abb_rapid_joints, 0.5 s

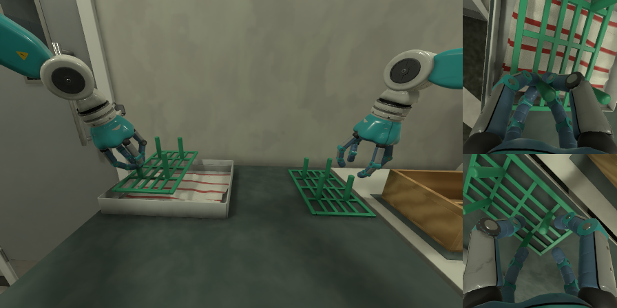R joints 66 45 -57 69 76 -77 -142, 608 -258 107, 20 14 -97, -98 8 -19, 51, tips 0 -32 124, 32 0 123, 0 32 123, -31 0 123. L joints 99 61 -120 94 -85 30 22, 564 290 110, 38 -17 -91, 79 -46 41, 10, tips 0 13 123, 10 0 123, 0 -10 122, -11 0 123. Torso joints 503. Base. Head 6 20. Camera 169 9 287, 93 9 -34, 10 -100 0
T_ROB_R: MoveAbsJ [66.2,44.7,-57.1,69.1,76.3,-77.0,-141.8], vmax, fine, tool0;
T_ROB_R: g_MoveTo 50.6;
T_ROB_R: Set_thumb [0.0,-32.0,123.5];
T_ROB_R: Set_index [31.8,0.0,123.4];
T_ROB_R: Set_middle [0.0,32.0,123.3];
T_ROB_R: Set_ring [-31.3,0.0,123.1];
T_ROB_L: MoveAbsJ [98.9,61.0,-120.3,94.3,-84.8,30.4,21.6], vmax, fine, tool0;
T_ROB_L: g_MoveTo 9.7;
T_ROB_L: Set_thumb [0.0,13.2,122.9];
T_ROB_L: Set_index [10.4,0.0,123.1];
T_ROB_L: Set_middle [0.0,-9.8,122.3];
T_ROB_L: Set_ring [-10.9,0.0,122.8];
Set_torso [502.5];
Set_base [0.0,0.0,0.0];
Set_head [5.7,20.1];

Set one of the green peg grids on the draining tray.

T_ROB_R: MoveAbsJ [66.2,44.7,-57.1,69.2,76.3,-77.0,-141.8], vmax, fine, tool0;
T_ROB_R: Set_thumb [0.0,-31.9,123.6];
T_ROB_R: Set_index [31.7,0.0,123.4];
T_ROB_R: Set_middle [0.0,32.4,123.6];
T_ROB_R: Set_ring [-31.2,0.0,123.2];
T_ROB_L: MoveAbsJ [97.3,63.7,-119.7,93.8,-83.3,30.2,17.0], vmax, fine, tool0;
T_ROB_L: g_MoveTo 0.0;
T_ROB_L: Set_thumb [-1.0,-1.8,113.9];
T_ROB_L: Set_index [-12.6,-3.0,108.0];
T_ROB_L: Set_middle [-5.0,6.1,112.4];
T_ROB_L: Set_ring [8.1,-4.0,111.8];
